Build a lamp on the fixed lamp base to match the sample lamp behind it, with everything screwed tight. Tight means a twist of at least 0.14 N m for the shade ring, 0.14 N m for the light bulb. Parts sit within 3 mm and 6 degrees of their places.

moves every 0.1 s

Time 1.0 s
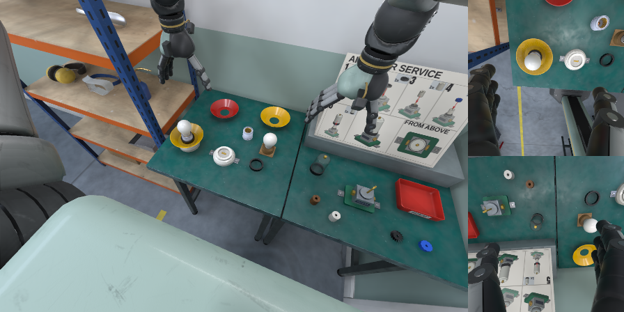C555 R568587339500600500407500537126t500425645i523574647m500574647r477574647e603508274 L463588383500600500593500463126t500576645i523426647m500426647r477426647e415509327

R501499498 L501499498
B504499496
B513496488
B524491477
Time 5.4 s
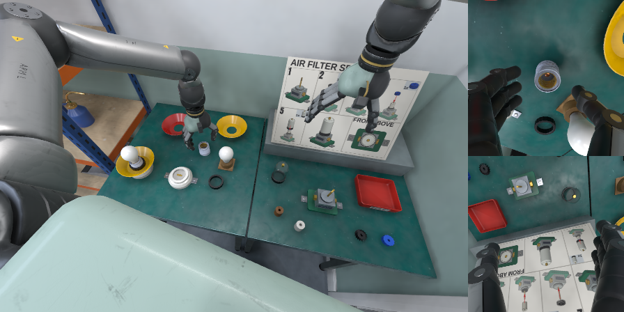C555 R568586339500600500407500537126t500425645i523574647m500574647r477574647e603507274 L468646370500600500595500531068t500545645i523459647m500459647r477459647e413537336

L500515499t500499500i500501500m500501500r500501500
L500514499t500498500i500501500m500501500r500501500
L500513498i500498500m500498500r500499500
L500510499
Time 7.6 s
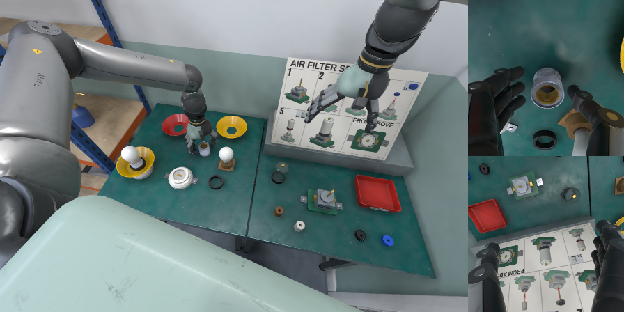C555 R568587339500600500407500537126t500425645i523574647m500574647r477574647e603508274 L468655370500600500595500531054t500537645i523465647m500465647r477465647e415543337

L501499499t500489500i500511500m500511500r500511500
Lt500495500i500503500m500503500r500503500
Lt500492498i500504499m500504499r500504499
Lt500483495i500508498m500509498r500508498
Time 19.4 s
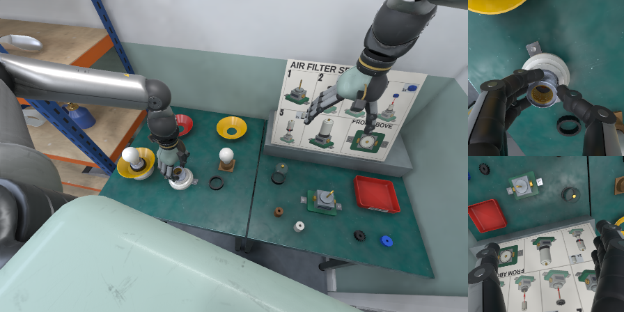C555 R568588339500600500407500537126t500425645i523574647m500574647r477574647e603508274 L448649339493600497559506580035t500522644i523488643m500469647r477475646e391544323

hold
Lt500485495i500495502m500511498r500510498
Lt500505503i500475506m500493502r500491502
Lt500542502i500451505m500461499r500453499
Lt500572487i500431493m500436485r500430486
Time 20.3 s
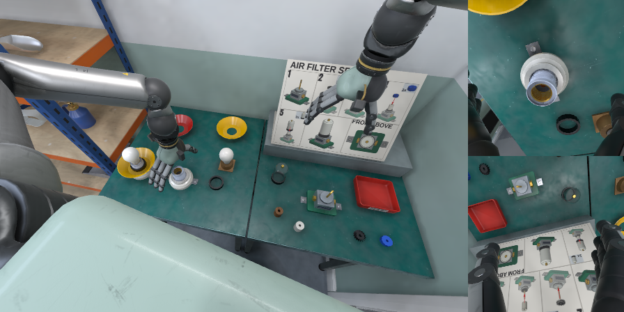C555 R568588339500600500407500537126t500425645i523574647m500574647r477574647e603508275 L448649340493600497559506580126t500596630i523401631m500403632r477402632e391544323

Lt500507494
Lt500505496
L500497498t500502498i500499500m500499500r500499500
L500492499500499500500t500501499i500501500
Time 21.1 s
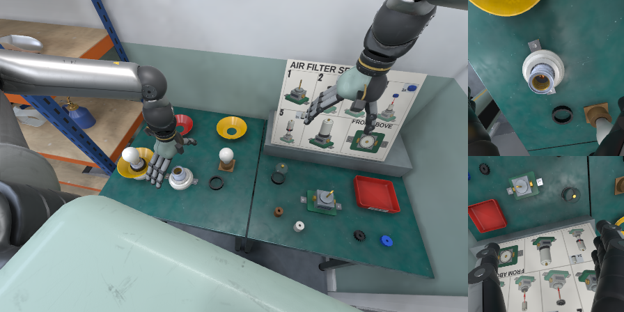C555 R568588339500600500407500537126t500425645i523574647m500574647r477574647e603508275 L449640341495600498555505583126t500601626i523400630m500400630r477400630e389541321

L504481504501494499500t500500501i500502501m500502501r500502501
L505484507501492499500t500501500i500500501m500501501r500501501
L509486513501489499500t500498502i500502502m500503502r500502502
L513486518501487499500i500502501m500501500r500502501
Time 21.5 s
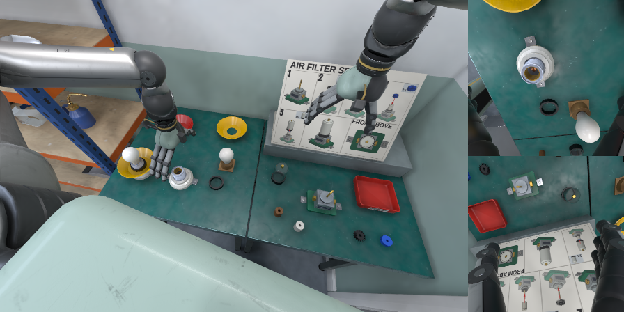C555 R568588339500600500407500537126t500425645i523574647m500574647r477574647e603508275 L452633346497600499543502590126t500600628i523401632m500401631r477401631e390539321

L516486523501485499500t500496503i500503501m500504502r500504502e517486512
L518487525501483499500t500498501i500500499m500501500r500500499e521482514
L520488527501482499500t500495503i500499499m500501501r500499500
L521490527501482498500t500499501i500501501m500501501r500501501
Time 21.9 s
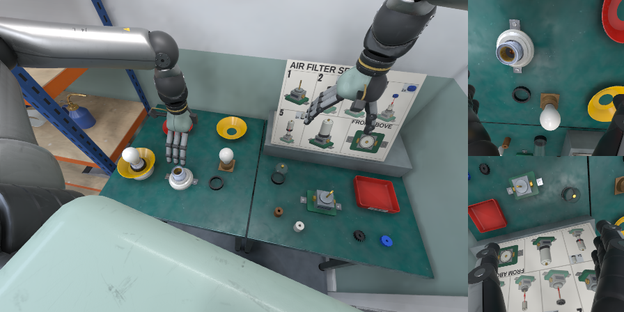C555 R568588339500600500407500537126t500425645i523574647m500574647r477574647e603508275 L460629357499600499518501598126t500596630i523403632m500403632r477403632e398534327

L520493527501482499500t500501500i500501501r500501501e524494514
L520495526501482499500t500499501i500502501m500502501r500503501
L521497525501482500500i500503501m500502501
L521499525501483500500t500499501i500499499m500499499r500499499
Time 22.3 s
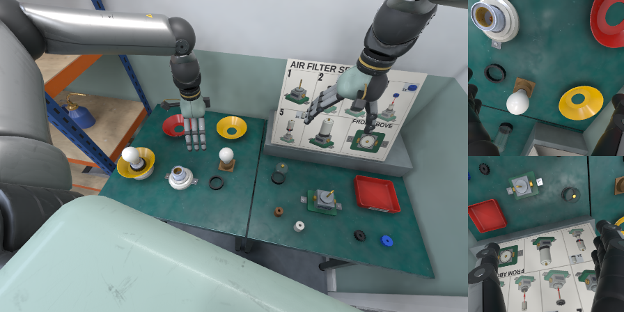C555 R568588339500600500407500537126t500425645i523574647m500574647r477574647e603508275 L469627369499600500490500599126t500595631i523406634m500406634r477406634e408531333

L522501525500483500500t500496503i500501501m500501501r500500501
L524501526500482500500t500498501i500502501m500503501r500502501
L524502526501482500500t500499500i500502501m500501500r500502501
L525504527501481500500t500498502i500502502m500501501r500503502
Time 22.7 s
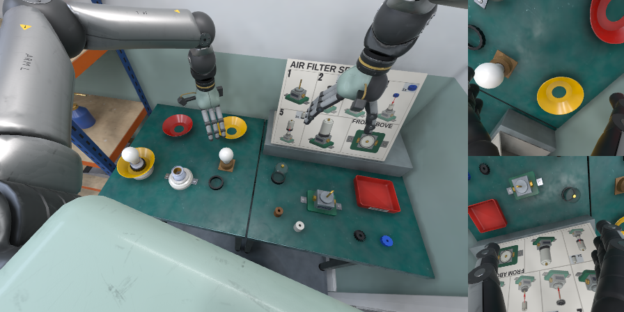C555 R568588339500600500407500537126t500425645i523574647m500574647r477574647e603508274 L479628382500600499463500593126t500593632i523407634m500407634r477407634e422533338

L525505526501482500500t500500501i500502501m500502501r500501500e539505511
L524506523501483500500t500502499i500501500m500502501
L522506521501484500500t500498501i500503501m500504502r500502501
L521506519501485500500t500499501i500501500m500500501r500501501
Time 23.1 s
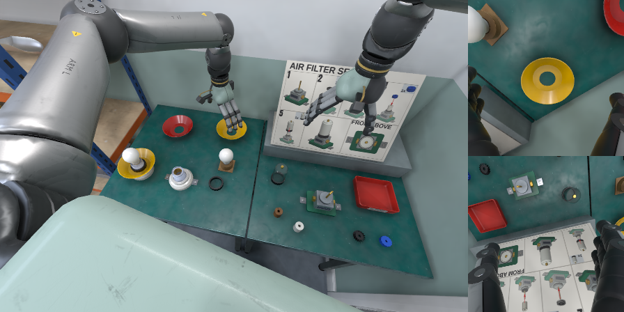C555 R568589339500600500407500537126t500425645i523574647m500574647r477574647e603509275 L489632392500600499440500580126t500593633i523410635m500410636r477409635e438537342

L518506515501488500500t500497503i500501501m500501501r500501501
L514507511501490500500t500494504i500503502m500502501r500503501
L509509509501493500500t500499500i500499500m500500499r500499500
L506514506501495500500t500501499m500499499r500499500
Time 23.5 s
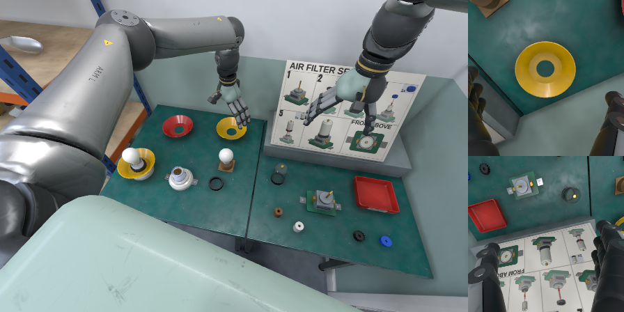C555 R568589339500600500407500537126t500425645i523574647m500574647r477574647e603509275 L495636398499600500430500571126t500590635i523410636m500411636r477410636e449541343

L504518504500496500500t500503498
L503521503500496500500
L503522502501497500500
L502522500501498500500
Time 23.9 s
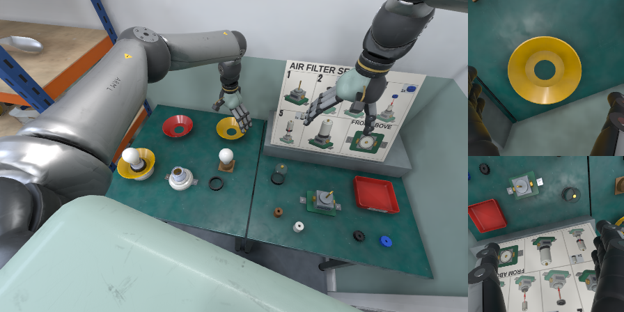C555 R568589339500600500407500537126t500425645i523574647m500574647r477574647e603509274 L496646400499600500426500567126t500592634i523409636m500410636r477409636e455548343

L502520499
L501516499
L500514498
L500514497
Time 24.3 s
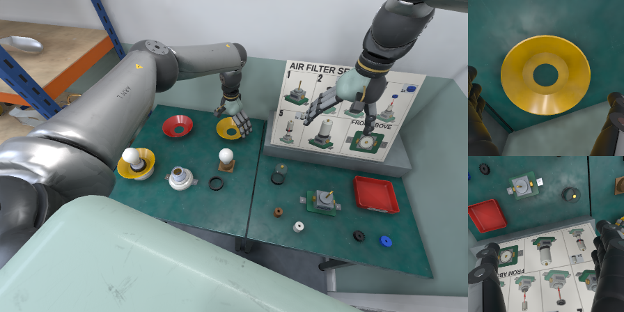C555 R568589339500600500407500537126t500425645i523574647m500574647r477574647e603509275 L497654400499600500426500567126t500592634i523409636m500410636r477409636e458553343

L499514497
L499512498
L499509499
L499506499
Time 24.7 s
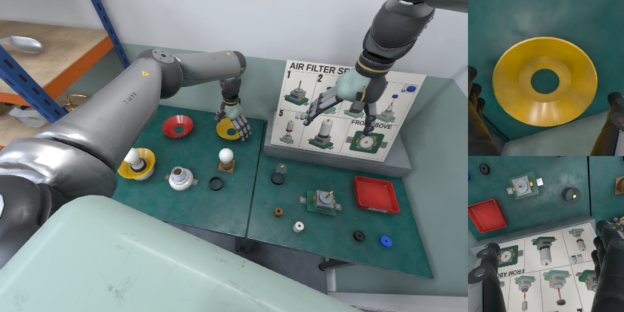C555 R568589339500600500407500537126t500425645i523574647m500574647r477574647e603509274 L497659400499600500426500567126t500592634i523409636m500410636r477409636e459557342

hold
L500500498
hold
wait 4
L498498497
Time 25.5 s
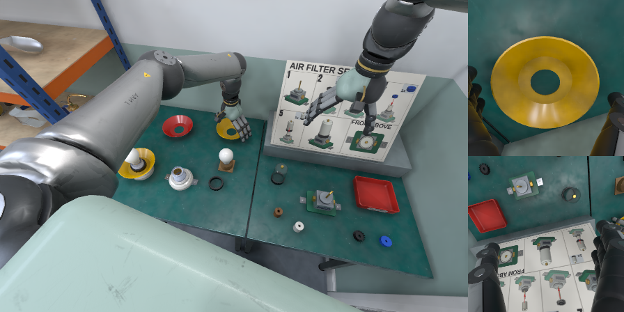C555 R568589339500600500407500537126t500425645i523574647m500574647r477574647e603509275 L497660400500600500426500567126t500592634i523409636m500410636r477409636e460558342

hold
hold
hold
L501500498t500499501i500502502m500501501r500503502
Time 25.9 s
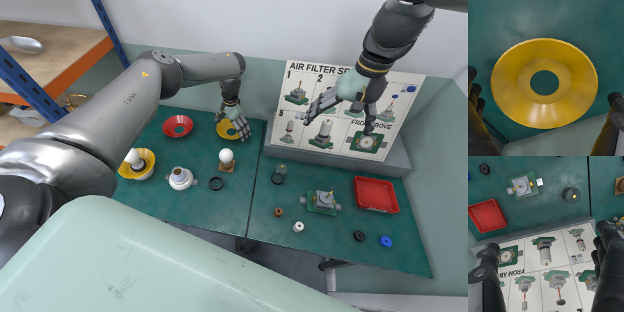C555 R568589339500600500407500537126t500425645i523574647m500574647r477574647e603509275 L496660400500600500426500567126t500592634i523409636m500410636r477409636e459558342

L501501498t500496503i500506504m500504503r500506504
L501502498i500506504r500507504
L501502498t500495503i500506504m500504503r500506504
Lt500496503i500505503m500504503r500505503
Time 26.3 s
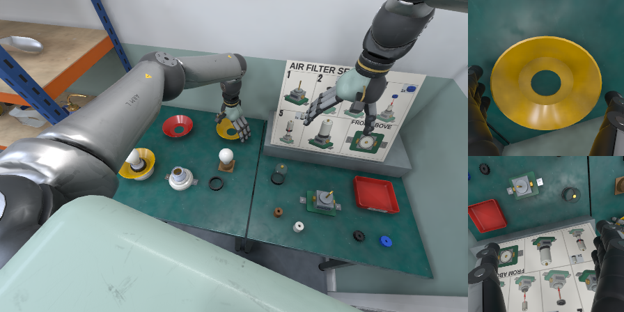C555 R568589339500600500407500537126t500425645i523574647m500574647r477574647e603509275 L497661400500600500426500567126t500589637i523415640m500413638r477416640e461559342

Lm500504503
Lt500496503i500504502m500505503r500503502
Lt500496503i500504503m500504503r500503503
Lt500495503m500504503r500503502
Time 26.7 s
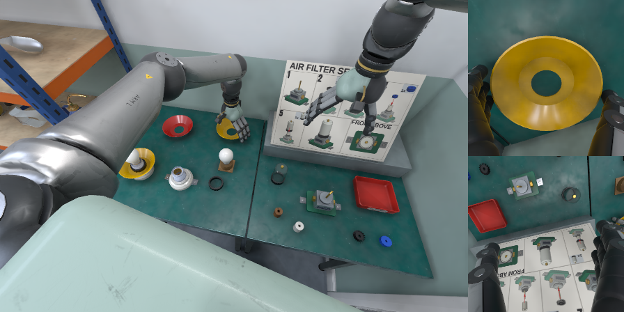C555 R568589339500600500407500537126t500425645i523574647m500574647r477574647e603509275 L497661400500600500426500567126t500585640i523420643m500418642r477419643e461559342

Lt500495503i500504502m500504503r500505503
Lt500495503i500504502m500505503
hold
Lt500499501i500501501m500503501r500502501
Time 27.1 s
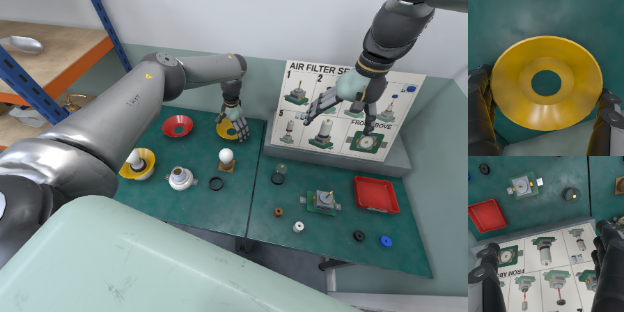C555 R568589339500600500407500537126t500425645i523574647m500574647r477574647e603509275 L497661400500600500426500567126t500581642i523424645m500423645r477424646e461559342

Lt500495502i500502501m500504502r500503501
Lt500490504i500504502m500506503r500505502
Lr500505502
Li500503501m500507502
Lm500508503
Lt500489504i500506502m500511504r500507502
Li500505502
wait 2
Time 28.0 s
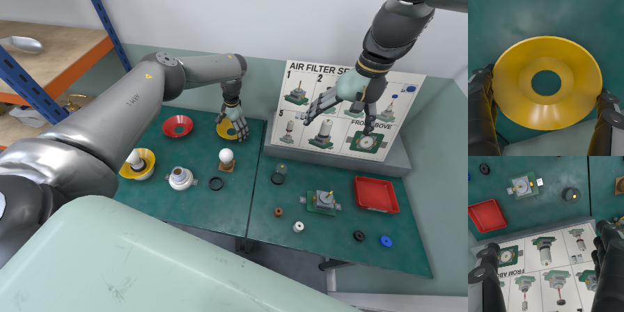C555 R568589339500600500407500537126t500425645i523574647m500574647r477574647e603509275 L497661400499600500426499567126t500578643i523428647m500424646r477428647e461559342

L499497498
L499495498
L499492497
L499489496
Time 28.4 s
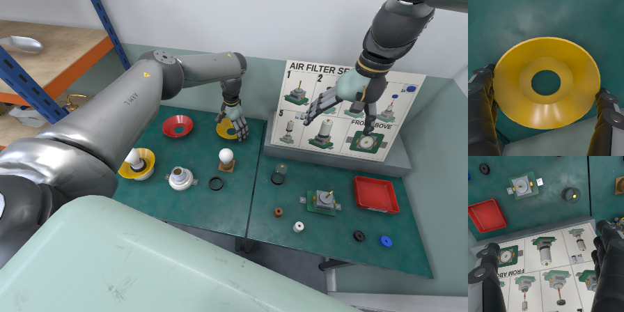C555 R568589339500600500407500537126t500425645i523574647m500574647r477574647e603509274 L497659400499600500426499567126t500577644i523430648m500425646r477429647e459557342

L499487496
L499487497t500487505i500504501m500509502r500506501
L498491497
L499493498t500494502i500503500m500504500r500503500
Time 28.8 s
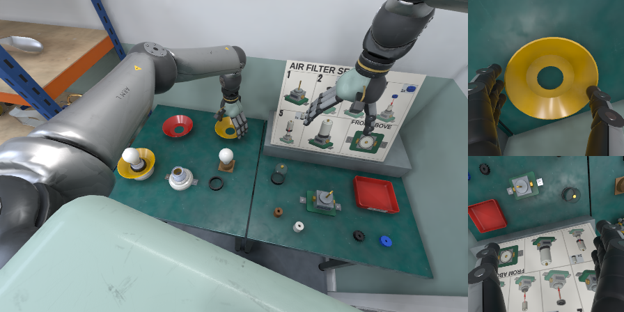C555 R568589339500600500407500537126t500425645i523574647m500574647r477574647e603509275 L497655399499600500426499567114t500566648i523433649m500435649r477435648e456554343

Lt500495501i500503500m500502500r500502500
hold
Lt500507496i500496498m500496498r500496498
Lt500506497m500496498r500497498
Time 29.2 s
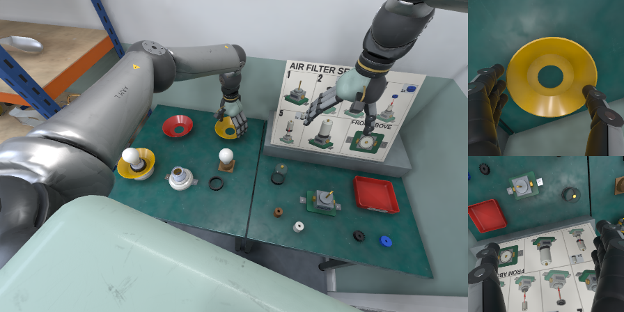C555 R568589339500600500407500537126t500425645i523574647m500574647r477574647e603509275 L497654399500600500426500567109t500563648i523436649m500436648r477436648e456554343

L499498498t500506496m500496498
L499495498500498499500t500501498i500501499m500500499
L498492497501496498500t500493501i500503501m500503501r500503501
L496489497502494497500t500498500i500500499m500501500r500501500
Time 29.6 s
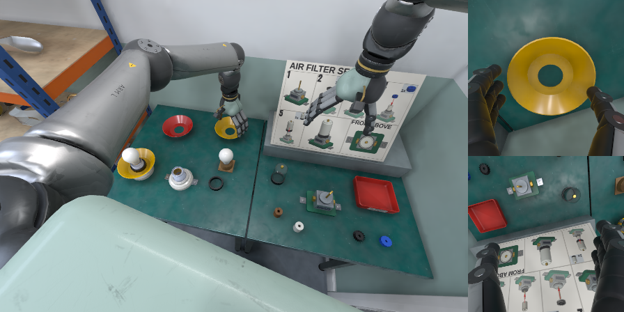C555 R568589339500600500407500537126t500425645i523574647m500574647r477574647e603509274 L496652399501600501424500565115t500566645i523434647m500434647r477434647e453553343

L496487496502492497500t500496500i500502500m500503500r500505500
L495487495502491496500t500494499i500505499m500506499r500507499
L495490495502490495500t500491499i500508499m500509499r500505499
L493494495502490495500i500510500m500510500r500505500e477497499
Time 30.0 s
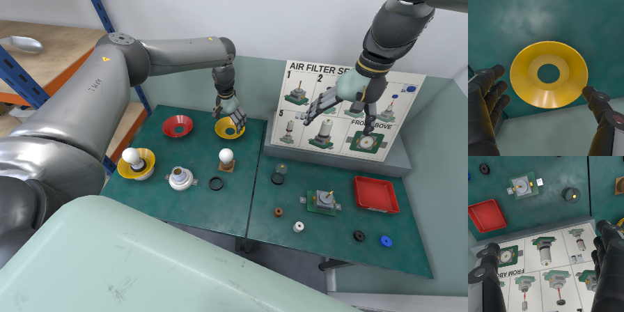C555 R568589339500600500407500537126t500425645i523574647m500574647r477574647e603509275 L494648398506600505416503554101t500559645i523439647m500441647r477442646e442551343

L491498493502489495500t500494499i500510500m500510500r500506500
L489499492502488494500t500495500i500511500m500505500r500509500
L487499492502487492500t500494500i500510500m500505500r500510500
L484499491502486492500t500494500i500510500m500505500r500511500
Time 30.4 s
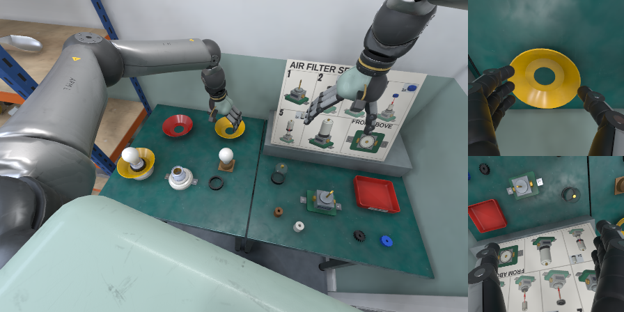C555 R568588339500600500407500537126t500425645i523574647m500574647r477574647e603508274 L490647395514598510408510538086t500553645i523452647m500449646r477450646e427550341

L483498490502485491500t500493500i500505500m500507500r500506500
L483498489502485490500t500492500i500505500m500508500r500505500
L482499489501485490500t500492500i500506500m500510500r500506500
L483499490500485490500t500492500i500509500m500511500r500509500
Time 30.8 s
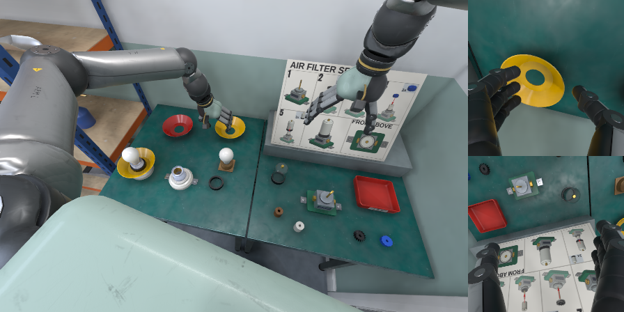C555 R568588339500600500407500537126t500425645i523574647m500574647r477574647e603508275 L483646391525595517404522516069t500545645i523459647m500458647r477458646e410553335

L484499491500485489500t500492500i500506500m500511500r500511500
L486499492500486489500t500491500i500505500m500506500r500511500
L489499493500487490500t500490500i500506500m500505500r500505500
L493500494499488491500t500489500m500505500r500505500
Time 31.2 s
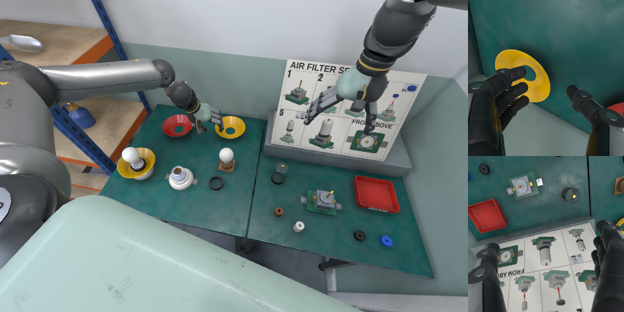C555 R568588339500600500407500537126t500425645i523574647m500574647r477574647e603508275 L477646389535591523407537495050t500536645i523466647m500468647r477469646e396556327

L496500495499488491500t500495500i500506500m500505500r500505500
L498500497499489491500t500495500i500505500m500505500
L499501498499490491500t500494500i500505500m500505500r500505500
L500502499499490490500i500505500m500505500r500505500
